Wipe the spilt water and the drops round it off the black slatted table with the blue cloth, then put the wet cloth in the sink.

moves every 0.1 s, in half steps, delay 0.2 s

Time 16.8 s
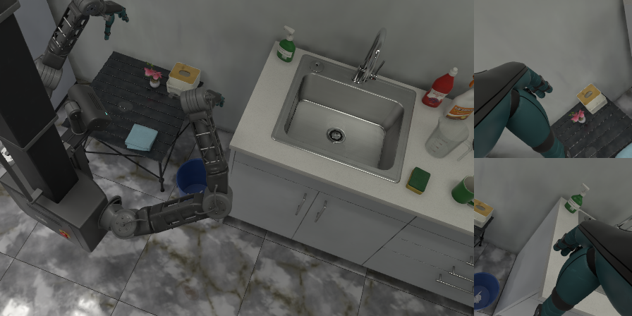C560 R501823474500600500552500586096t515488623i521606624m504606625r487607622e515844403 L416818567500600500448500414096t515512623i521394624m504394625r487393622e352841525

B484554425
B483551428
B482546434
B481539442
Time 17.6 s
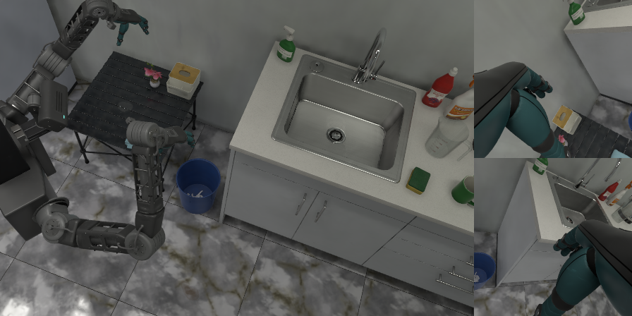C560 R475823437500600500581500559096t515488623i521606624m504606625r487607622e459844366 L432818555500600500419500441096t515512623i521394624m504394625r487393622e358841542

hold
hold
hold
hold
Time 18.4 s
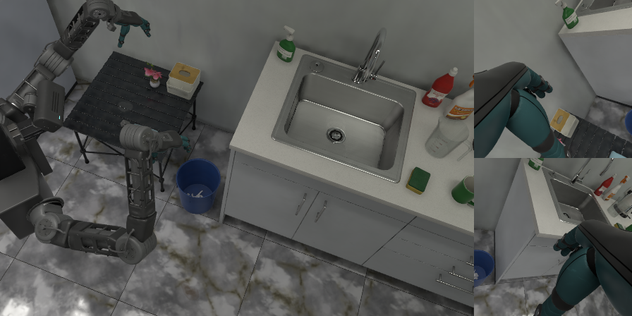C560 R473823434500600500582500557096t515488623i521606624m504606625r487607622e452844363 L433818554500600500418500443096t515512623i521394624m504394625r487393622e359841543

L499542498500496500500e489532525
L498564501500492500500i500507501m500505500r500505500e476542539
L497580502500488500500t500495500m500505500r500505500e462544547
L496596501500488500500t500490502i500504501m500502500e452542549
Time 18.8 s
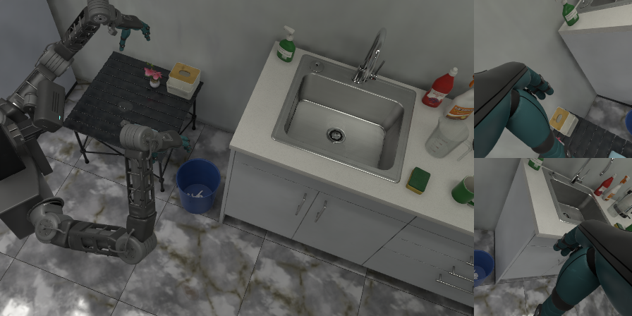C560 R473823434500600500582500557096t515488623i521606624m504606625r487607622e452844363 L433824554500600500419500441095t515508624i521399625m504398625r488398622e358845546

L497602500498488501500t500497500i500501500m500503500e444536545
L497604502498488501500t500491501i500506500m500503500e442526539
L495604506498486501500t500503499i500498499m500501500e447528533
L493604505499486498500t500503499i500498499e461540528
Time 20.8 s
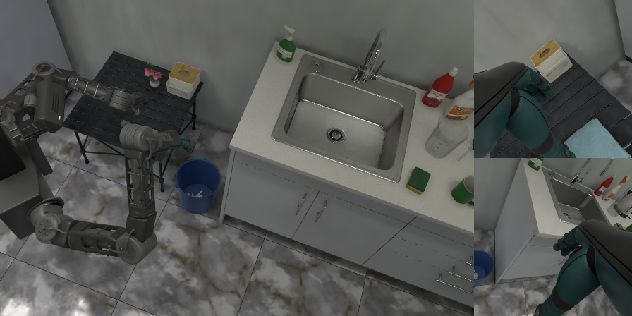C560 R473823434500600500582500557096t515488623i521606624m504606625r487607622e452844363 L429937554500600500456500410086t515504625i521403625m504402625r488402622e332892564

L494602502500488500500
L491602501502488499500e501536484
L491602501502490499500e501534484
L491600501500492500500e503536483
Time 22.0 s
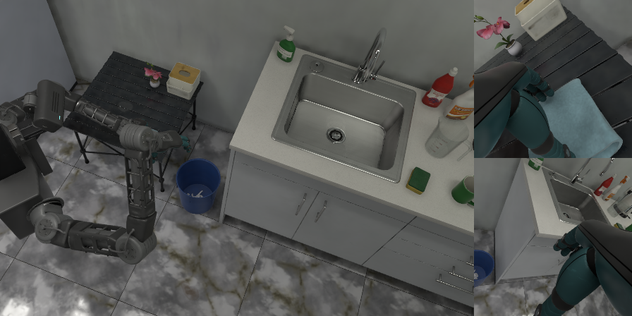C560 R473823434500600500582500557096t515488623i521606624m504606625r487607622e452844363 L426986555499600500471500404086t515504625i521403625m504402625r488402622e334912555

L501524504
L501528504
L501526504
L500520503
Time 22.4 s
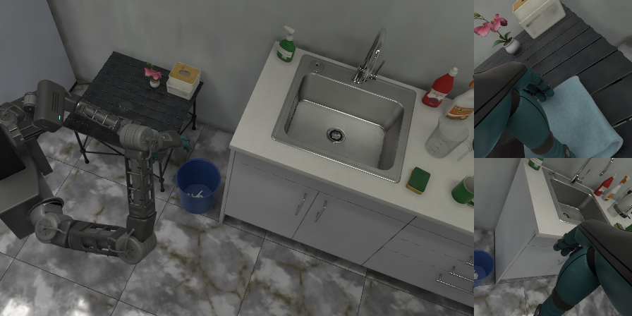C560 R473823434500600500582500557096t515488623i521606624m504606625r487607622e452844363 L426989556499600500471500404086t515504625i521403625m504402625r488402622e334913554

L498516501
L499512498
L499508498
Li500499501
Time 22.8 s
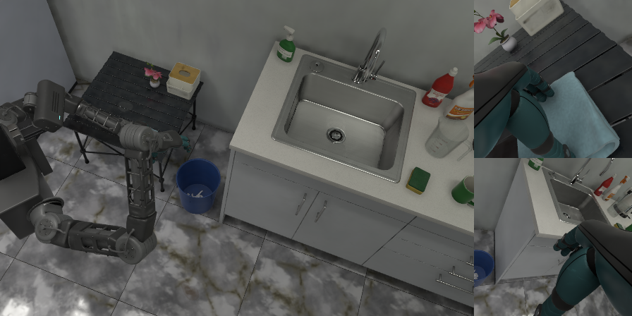C560 R473823434500600500582500557096t515488623i521606624m504606625r487607622e452844363 L426993557500600500471500404086t515504625i521403625m504403625r488402622e335915553

hold
hold
Lt500496500i500502500m500504501r500504500
L497508500m500504500
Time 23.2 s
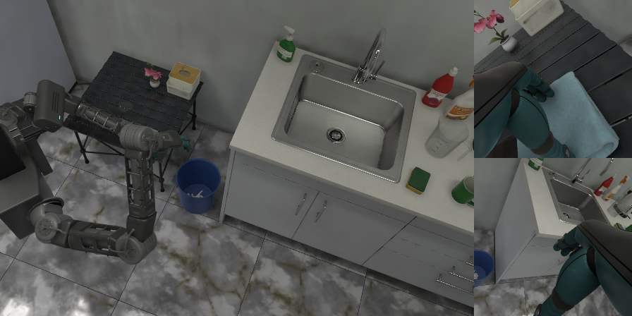C560 R473823434500600500582500557096t515488623i521606624m504606625r487607622e452844363 L426993557500600500471500404086t515504625i521404626m504403625r488402622e335915553

L494508499t500490500i500507499m500505500r500505500
Lt500495500i500508499m500505500r500505500
L493508497t500490500i500508500m500511501r500511500
L493508497t500494500i500503500m500503500r500507500
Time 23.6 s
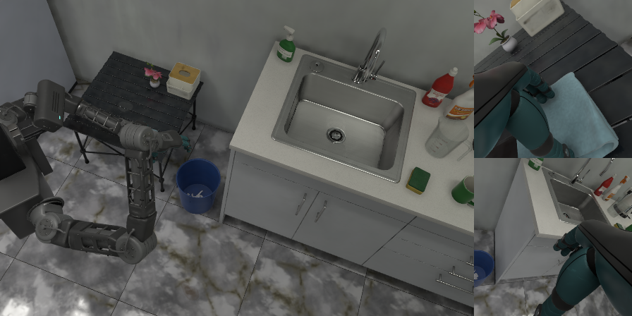C560 R473823435500600500582500557096t515488623i521606624m504606625r487607622e452844363 L426993557500600501471500404077t515499624i521408626m504407625r488406621e334915553

L493508497t501480499i500510500m500506499r500506500
L492508496t502468496i500518499m500509499r500504500
L492508496t503465493i500521498m500512499r500505500
L493508497t502472492i500521497m500514499r500509500
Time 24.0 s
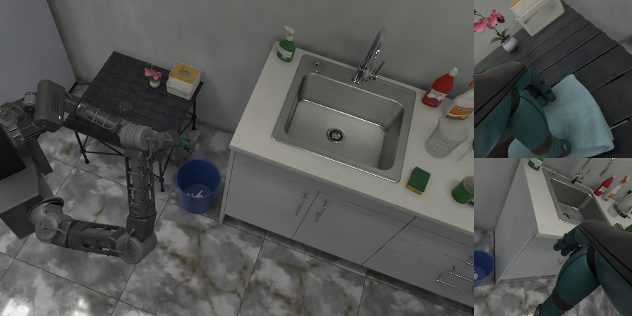C560 R473823435500600500582500557096t515488623i521606624m504606625r487607622e452844363 L426993557500600501471501404056t515486624i521415625m504414624r488414621e334915553

L493508497t502480493i500519496m500514499r500513500
L493508497t501485494i500518496m500513498r500512500
Lt501485494i500518496m500511498r500509500
L492510496t500483493i500518495m500510498r500507500
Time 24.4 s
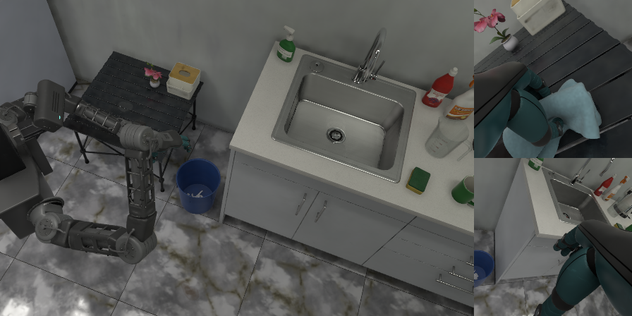C560 R473823435500600500582500557096t515488623i521606624m504606625r487607622e452844363 L425993557500600501471501404017t518461620i521430624m504428624r488426622e333915553

Lm500509498
Lt500481492i499519495m500510498r500505500
Lr500504500
Lt500480492i500519495r500504500
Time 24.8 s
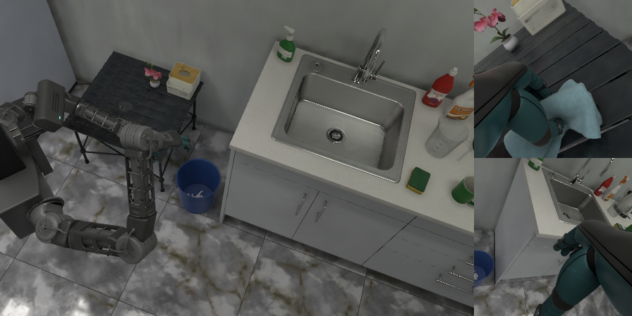C560 R473823435500600500582500557096t515488623i521606624m504606625r487607622e452844363 L425993558500600501471501404015t518462621i521432625m504432624r488433622e333915553

Lt501479491i500520494m501510497r500504500
Lt501478491
Lm501510497r500504499
Li500520493
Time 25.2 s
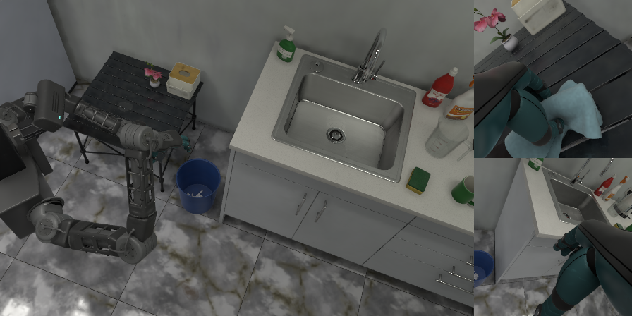C560 R473823435500600500582500557096t515488623i521606624m504606625r487607622e452844363 L425993558500600501471501404014t518462621i521433625m504434624r488436622e333915553

L493510497m500510497
L494510512t500477490
L492510530i499521493m500510497
L490508554500498500500r500502500
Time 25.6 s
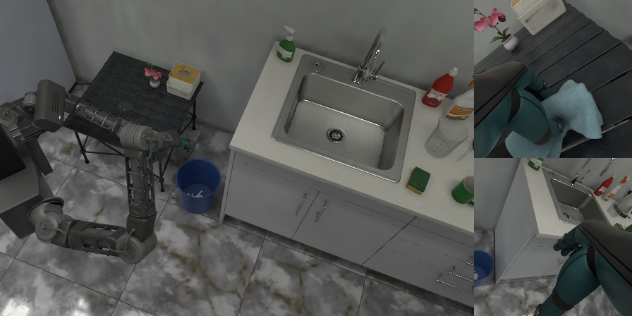C560 R473823435500600500582500557096t515488623i521606624m504606625r487607622e452844363 L425993558500600500471500404013t519462621i521433625m504435625r487438622e333915554

L488508573
L486508584m500510497r500502500
L486508584t500476489
L488508583
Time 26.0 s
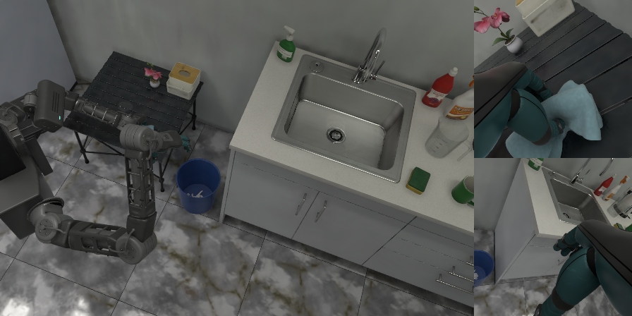C560 R473823434500600500582500557096t515488623i521606624m504606625r487607622e452844363 L424993570500600500471500404013t519463622i521434625m504436625r487439622e331914555

L488508583i499520493
L487508585
L487508585t501475489r500502500
L483508583t501475489i500521493
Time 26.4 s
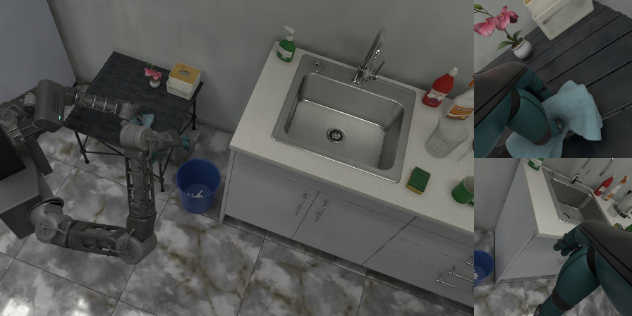C560 R473823434500600500582500557096t515488623i521606624m504606625r487607622e452844363 L422993587500600500471500404013t518463622i520434625m504436625r487439622e329912556

L478508580
L471508577m501510497r500502499
L465508572m501510496
L459508563t501474488
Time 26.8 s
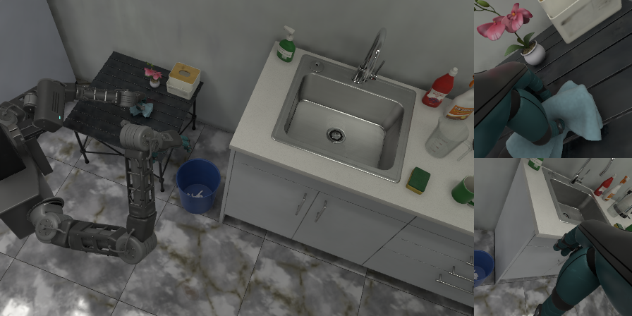C560 R473823434500600500582500557096t515488623i521606624m504606625r487607622e452844363 L420993605500600500471500404012t518463622i520435626m504436625r487440622e330911557

L456508556m500510496
L453508544
L449508532
L447508516r500502500
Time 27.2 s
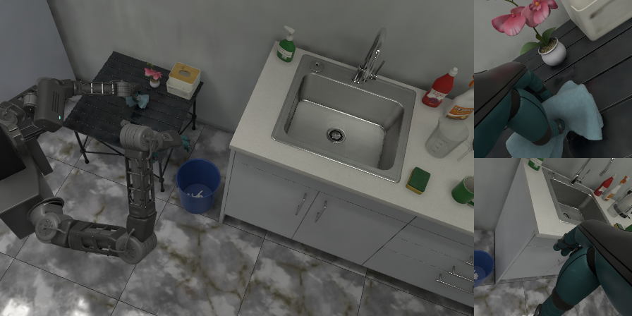C560 R473823434500600500582500557096t515488623i521606624m504606625r487607622e452844363 L413993618500600500471500404012t518463622i521435626m504437625r487440622e329910558

L449510504i500521492
L459510490
L469508478498500501500
L478510469
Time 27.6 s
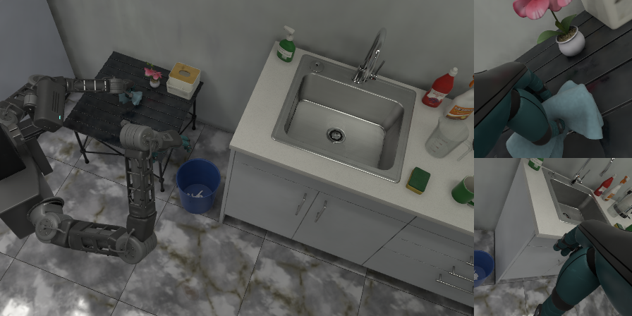C560 R473823435500600500582500557096t515488623i521606624m504606625r487607622e452844363 L403993621501600501471501404012t519463622i521435626m503437625r487440622e321909560

L483510466
L486510466
L487510468
L488510469
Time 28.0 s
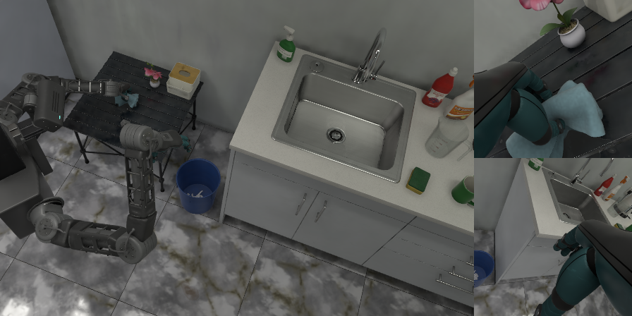C560 R473823435500600500582500557096t515488623i521606624m504606625r487607622e452844363 L399993616500600501471501404012t519463622i521435626m503437625r487440622e314908561

L488510469
L490510468
L488510467
L488510467
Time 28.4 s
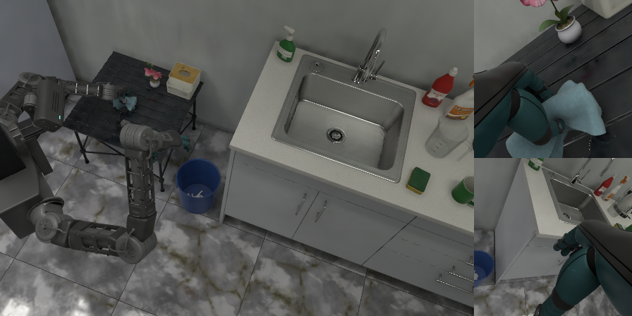C560 R473823435500600500582500557096t515488623i521606624m504606625r487607622e452844363 L397993611500600501471501404012t519463622i521435626m503437625r487440622e310908561

L490510468
L488510469
L487510468
L488512467
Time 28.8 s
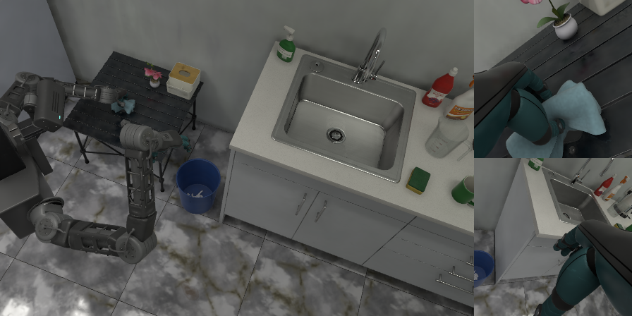C560 R473823435500600500582500557096t515488623i521606624m504606625r487607622e452844363 L396993606500600501471501404012t519463622i521435626m503437625r487440622e307908561

L488512467
L487510468
L486510466
L484512467
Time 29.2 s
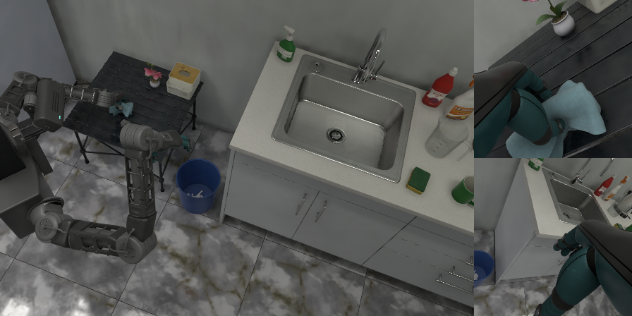C560 R473823435500600500582500557096t515488623i521606624m504606625r487607622e452844363 L394993601500600501471501404012t519463622i521435626m503437625r487440622e304907561

L484512467
L482510468
L478510469
L470512475
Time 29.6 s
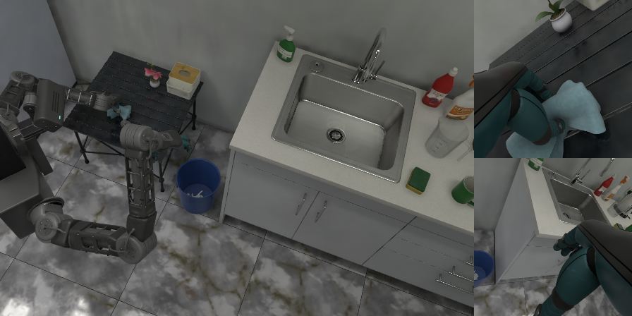C560 R473823435500600500582500557096t515488623i521606624m504606625r487607622e452844363 L392993596501600501471501404012t519463622i521435626m503437625r487440622e301907561

L462512485
L457510499
L455510513
L457510526
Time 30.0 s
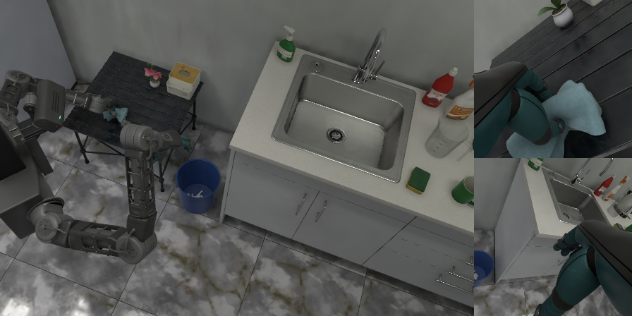C560 R473823434500600500582500557096t515488623i521606624m504606625r487607622e452844363 L387993593501600501471501404012t519463622i522435626m504437625r487440622e297905561

L461510535
L470510544m501510496
L476508549
L484508553
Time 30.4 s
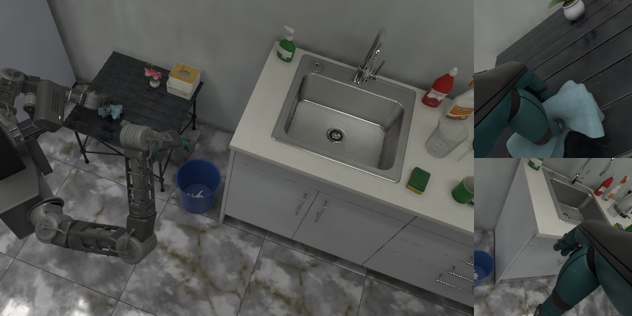C560 R473823434500600500582500557096t515488623i521606624m504606625r487607622e452844363 L380993599501600500471500404012t519463622i522435626m504437625r487441622e292903561

L489508557
L492506557
L491506560
L490506561
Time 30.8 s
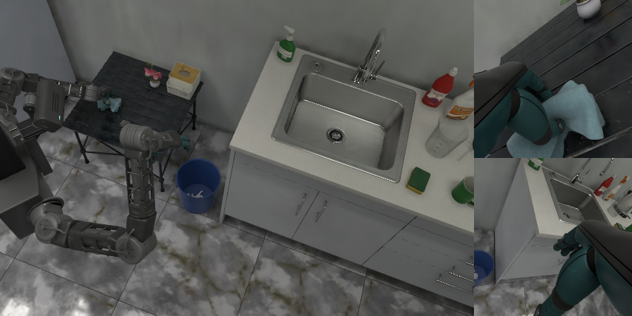C560 R473823434500600500582500557096t515488623i521606624m504606625r487607622e452844363 L377993610500600500471500404012t519463622i522435626m504437625r487441622e292902562

L484506560
L475506557
L468506555
L460508548
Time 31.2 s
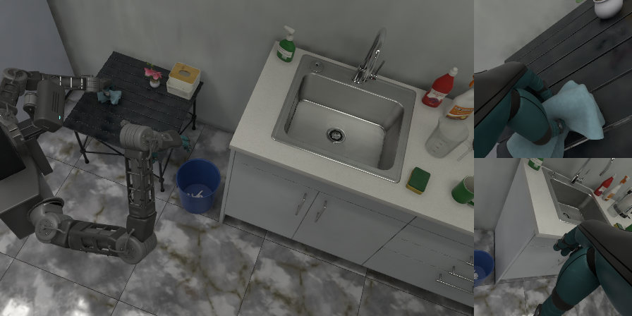C560 R473823434500600500582500557096t515488623i521606624m504606625r487607622e452844363 L376993623500600500471500404012t519463622i522435626m504437625r487441622e295903562

L456506541
L457506533
L464508526
L478508513
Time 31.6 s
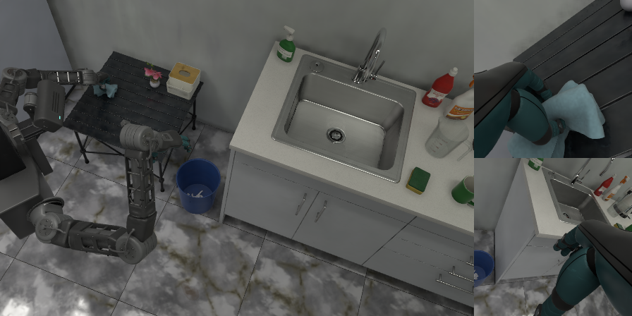C560 R473823434500600500582500557096t515488623i521606624m504606625r487607622e452844363 L368993633500600500471500404012t519463622i522435626m504437625r487441622e295902562

hold
hold
hold
hold
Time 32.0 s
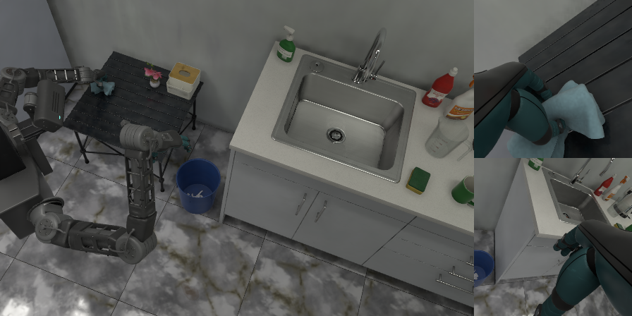C560 R473823434500600500582500557096t515488623i521606624m504606625r487607622e452844363 L365993636500600500471500404012t519463622i522435626m504437625r487441622e294902562

L497508490
L501508474
L507510455
L515510435
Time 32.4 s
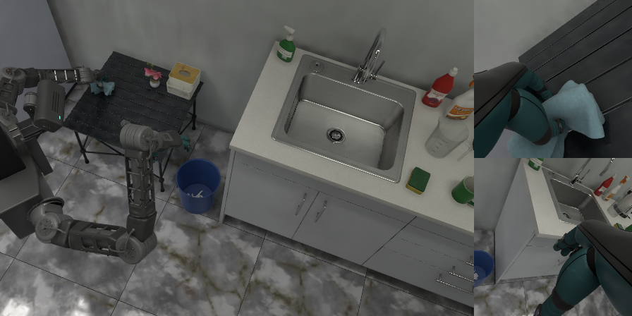C560 R473823435500600500582500557096t515488623i521606624m504606625r487607622e452844363 L365993635500600500471500404012t519463622i522435626m504437625r487441622e294902562

L520510424
L522510420
L522510420
L522510420
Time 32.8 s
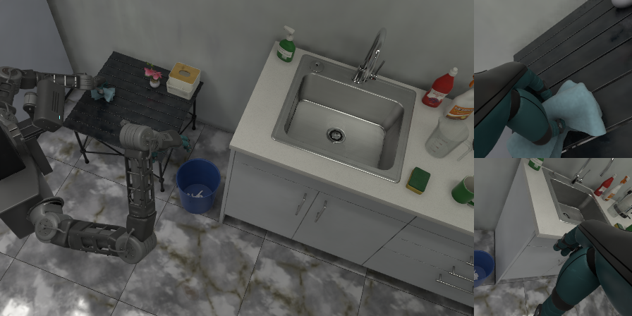C560 R473823435500600500582500557096t515488623i521606624m504606625r487607622e452844363 L368993623500600501472501404012t519463622i522435626m504437625r487440622e290901562

L526510423
L531510424
L538510429
L542510435
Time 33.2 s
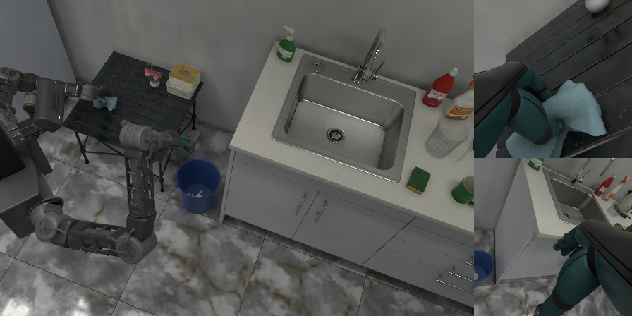C560 R473823435500600500582500557096t515488623i521606624m504606625r487607622e452844363 L373993609500600501472501404012t519463622i522435626m504437625r487440622e288901561

L547510442
L548510451
L551510458
L553510467
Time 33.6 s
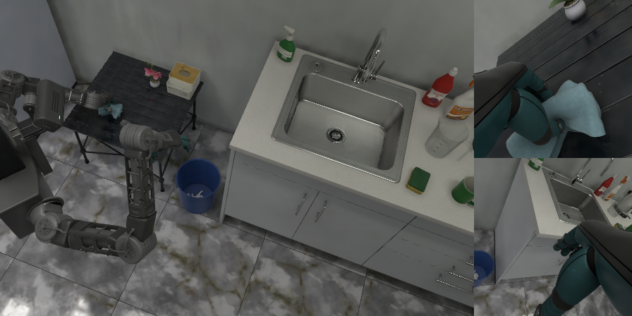C560 R473823435500600500582500557096t515488623i521606624m504606625r487607622e452844363 L382993597500600501472501404012t519463622i522435626m504437625r487440622e292905560

L553508477
L552508487
L548508502
L542508517
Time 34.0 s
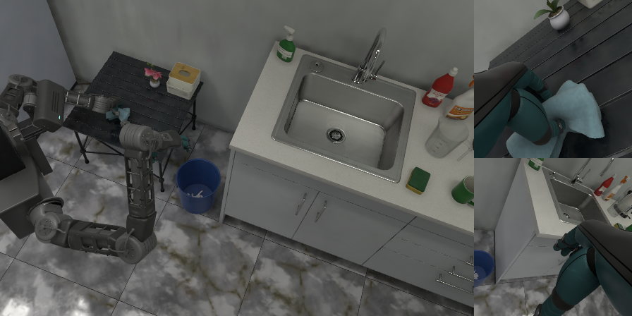C560 R473823435500600500582500557096t515488623i521606624m504606625r487607622e452844363 L392993593500600500472500404012t519463622i522435626m504437625r487441622e299910560

L533508528
L524506534
L518506539
L516506543
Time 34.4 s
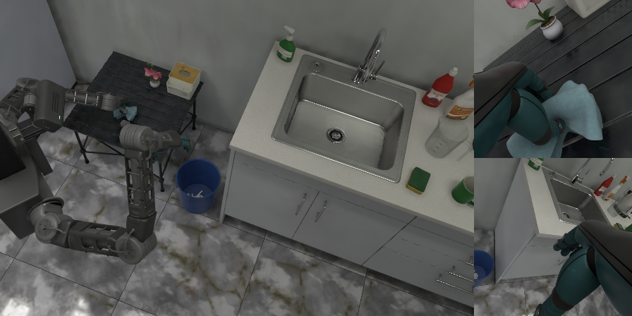C560 R473823434500600500582500557096t515488623i521606624m504606625r487607622e452844363 L400993597500600500471500404012t519463622i522435625m504437625r487441622e307913559

L511506543
L507506544
L498506546
L486506542
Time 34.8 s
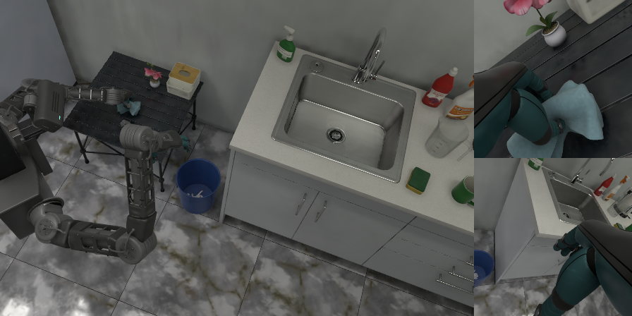C560 R473823434500600500582500557096t515488623i521606624m504606625r487607622e452844363 L404993606500600500471500404012t519463622i522435625m504437625r487441622e313913558

L472506537
L459508529
L451508518
L449508504
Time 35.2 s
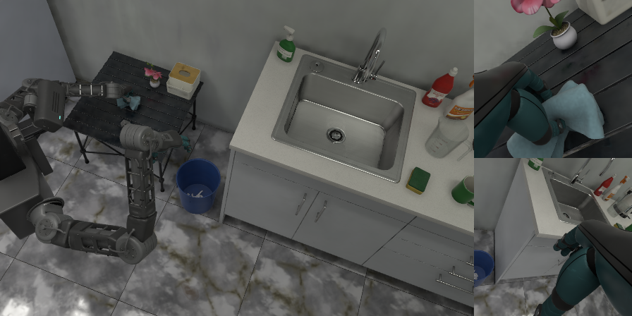C560 R473823434500600500582500557096t515488623i521606624m504606625r487607622e452844363 L401993614500600500471500404012t519463622i522435625m504437625r487441622e314913559

L451508490
L455508478
L461510466
L468510459
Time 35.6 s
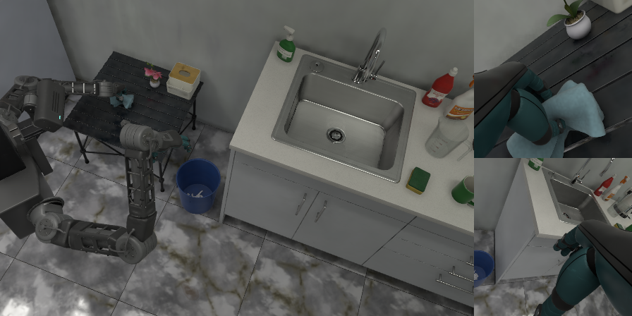C560 R473823435500600500582500557096t515488623i521606624m504606625r487607622e452844363 L392993615500600500471500404012t519463622i522435626m504437625r487441622e306911560

L474510453
L475510451
L475510451
L475510451
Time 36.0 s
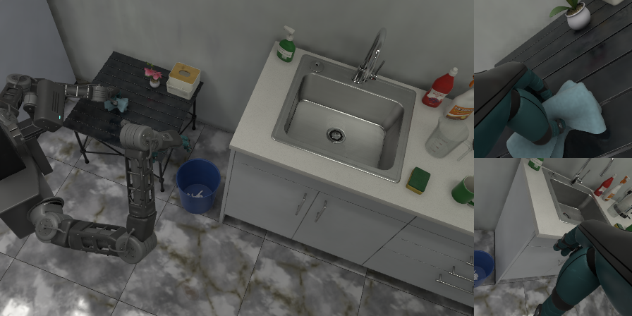C560 R473823435500600500582500557096t515488623i521606624m504606625r487607622e452844363 L386993608501600501471501404012t519463622i522435626m504437625r487441622e298909560

L474512450
L474510453
L475510454
L477512457
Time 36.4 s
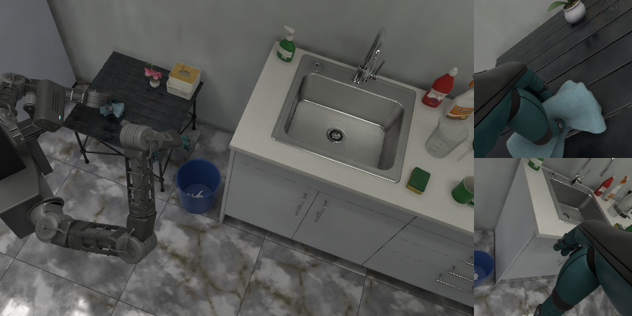C560 R473823435500600500582500557096t515488623i521606624m504606625r487607622e452844363 L382993599501600501471501404012t519463622i522435626m504437625r487441622e292908559

L481512467
L488510479
hold
hold
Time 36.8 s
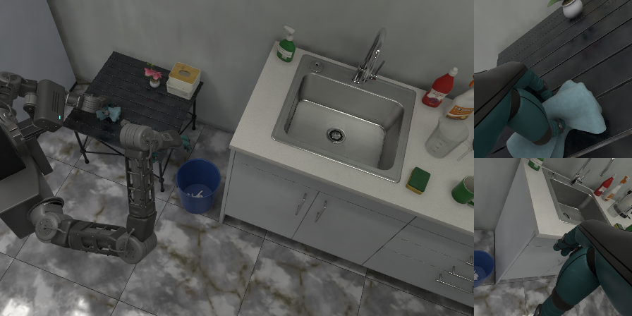C560 R473823435500600500582500557096t515488623i521606624m504606625r487607622e452844363 L378993593501600501471501404012t519463622i522435626m504437625r487440622e288906559

hold
L496492491500500500500
L495472489503500500500
L497440492507500500500
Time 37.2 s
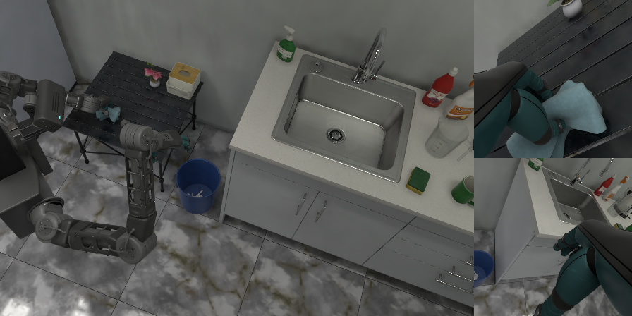C560 R473823435500600500582500557096t515488623i521606624m504606625r487607622e452844363 L378992593501600501471501404012t519463622i522435626m504437625r487440622e288906559

L500414497510500497500
L503400500512500496500
L502400496512500496500
L503398490512500496500
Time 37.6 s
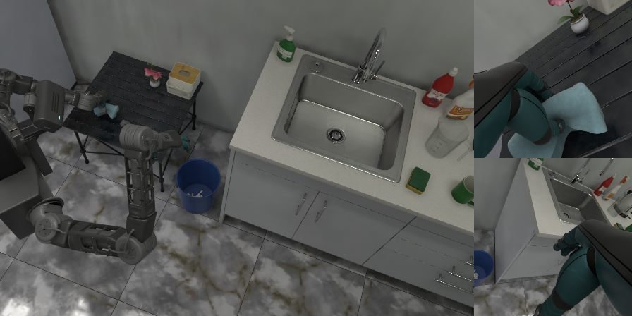C560 R473823434500600500582500557096t515488623i521606624m504606625r487607622e452844363 L378978591502600507471507404012t519463622i522435626m504437625r487441622e284901560

L502396489512500496500
L500392493513502498500
L497390495515502497500
L494390495514500495500
